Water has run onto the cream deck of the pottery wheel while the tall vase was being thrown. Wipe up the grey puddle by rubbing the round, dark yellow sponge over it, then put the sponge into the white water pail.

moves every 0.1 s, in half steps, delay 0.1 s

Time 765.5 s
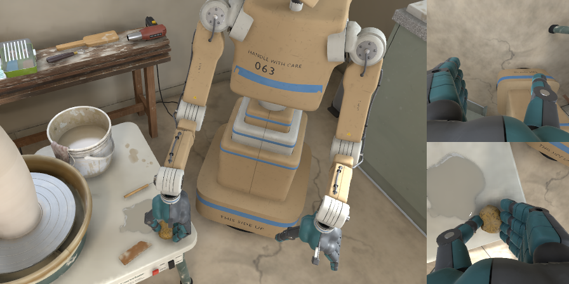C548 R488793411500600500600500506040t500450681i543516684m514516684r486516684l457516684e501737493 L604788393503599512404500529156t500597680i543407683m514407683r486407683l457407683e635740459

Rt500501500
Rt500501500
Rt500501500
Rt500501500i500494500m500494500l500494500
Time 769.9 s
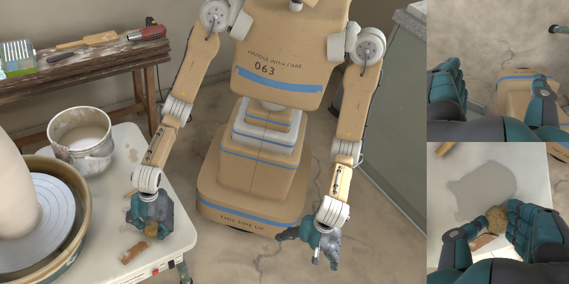C548 R469794413500600500600500506042t500463681i543531684m514531684r486531684l457531684e487733494 L603787393503599512404500529156t500597680i543407683m514407683r486407683l457407683e635740459

R477498507
R476498509
R476498509
R476498509
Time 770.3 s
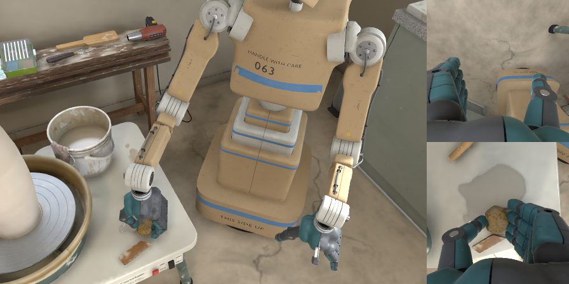C548 R464794414500600500600500506042t500463681i543531684m514531684r486531684l457531684e484732495 L603787393503599512404500529156t500597680i543407683m514407683r486407683l457407683e635740459

R476496509
R479498508
R477498507
R475496506
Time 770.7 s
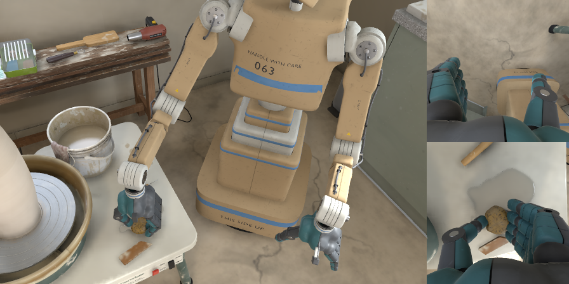C548 R460794415500600500600500506042t500463681i543531684m514531684r486531684l457531684e481731496 L603787393503599512404500529156t500597680i543407683m514407683r486407683l457407683e635740459

R477496505t500502500
R475496505
R475496500
R474496496
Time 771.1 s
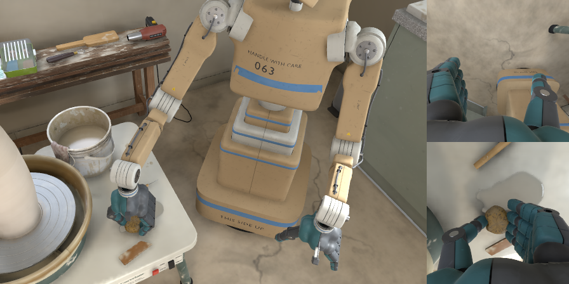C548 R454794416500600500600500506043t500463681i543531684m514531684r486531684l457531684e478730496 L603787393503599512404500529156t500597680i543407683m514407683r486407683l457407683e635740459

R473496491
R476496490
R481496494
R487496500
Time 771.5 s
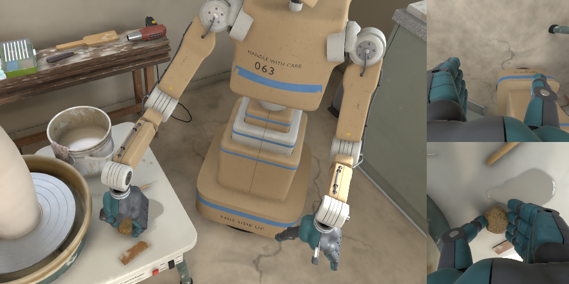C548 R448794414500600500600500506043t500462681i543531684m514531684r486531684l457531684e474726493 L603787393503599512404500529156t500597680i543407683m514407683r486407683l457407683e635740459

R495496509
R500496519
R504498527
R506498532
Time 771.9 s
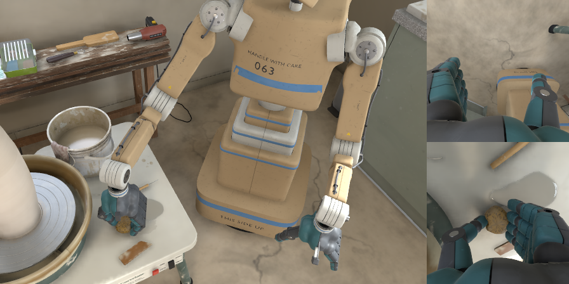C548 R447794417500600500600500506043t500462681i543531684m514531684r486531684l457531684e474727497 L603787393503599512404500529156t500597680i543407683m514407683r486407683l457407683e635740459

R506498532 L502498501
R503498530
R500498527
R495498528
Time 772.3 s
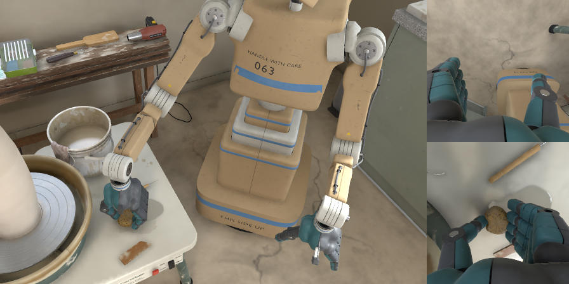C548 R448794423499600499600501506043t500462681i543531684m514531684r486531684l457531684e473729503 L603788393503599512404500529156t500597680i543407683m514407683r486407683l457407683e635740459

R495498528
R496496526
R501498523
R506498521
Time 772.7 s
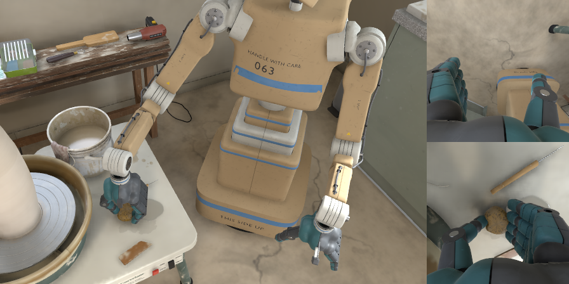C548 R447794428500600499600500506043t500462681i543531684m514531684r486531684l457531684e471730507 L603788393503599512404500529156t500597680i543407683m514407683r486407683l457407683e635740459

R511498518
R518498514
R524496510
R527496509
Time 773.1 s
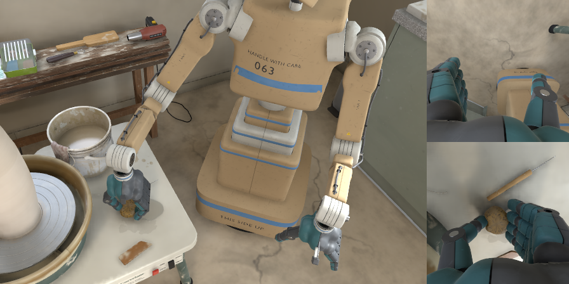C548 R449794431500600499600500506043t500462681i543531684m514531684r486531684l457531684e472731511 L603788393503599512404500529156t500597680i543407683m514407683r486407683l457407683e635740458

R529498509
R529498509
R526498511
R525498513
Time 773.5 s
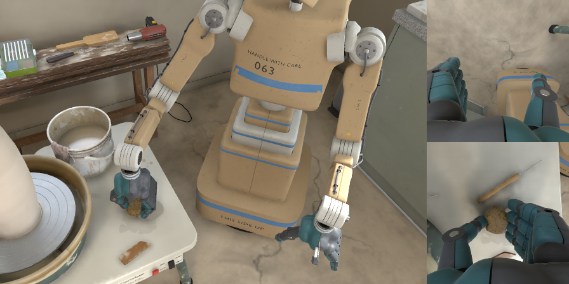C548 R455794433499600500600501506043t500462681i543531684m514531684r486531684l457531684e475734514 L603788393503599512404500529156t500597680i543407683m514407683r486407683l457407683e635740458

R525498514
R526496517
R523498518
R523498514
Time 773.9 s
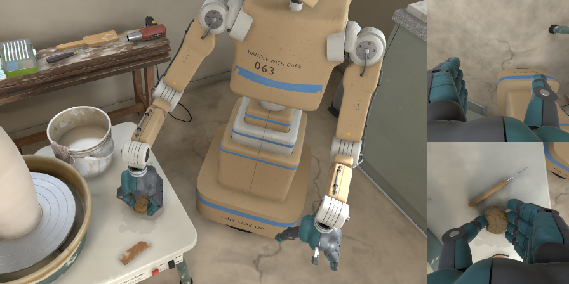C548 R460794436499600500600501506043t500462681i543531684m514531684r486531684l457531684e478736517 L603788393503599512404500529156t500597680i543407683m514407683r486407683l457407683e635740458

R523498507
R522498503
R524498497
R525498494
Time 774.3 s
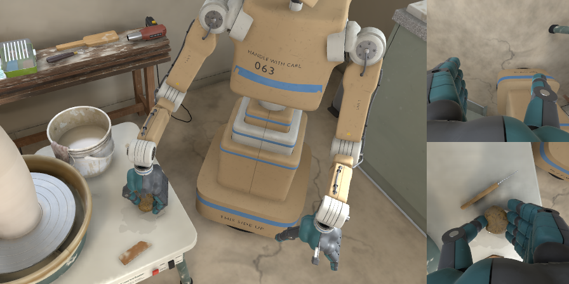C548 R465794438500600500600501506043t500462681i543531684m514531684r486531684l457531684e481738519 L603788393503599512404500529156t500597680i543407683m514407683r486407683l457407683e635740458

R525498494
R526498492
R525496494
R523496493
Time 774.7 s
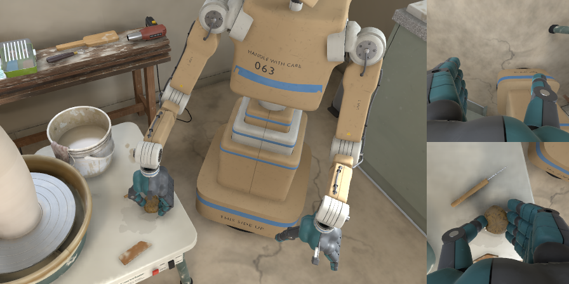C548 R470794436500600500600501506043t500462681i543531684m514531684r486531684l457531684e486740517 L603788393503599512404500529156t500597680i543407683m514407683r486407683l457407683e635740458

R523498488
R521498482
R516498478
R509498478
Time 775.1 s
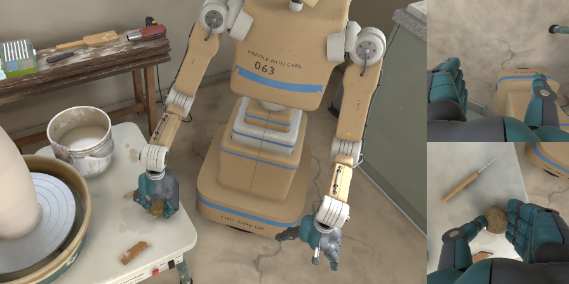C548 R474794433500600500600500506043t500462681i543531684m514531684r486531684l457531684e490741514 L604788393503599512404500529156t500597680i543407683m514407683r486407683l457407683e635740458

R502496480
R495496482
R492496480
R492496479
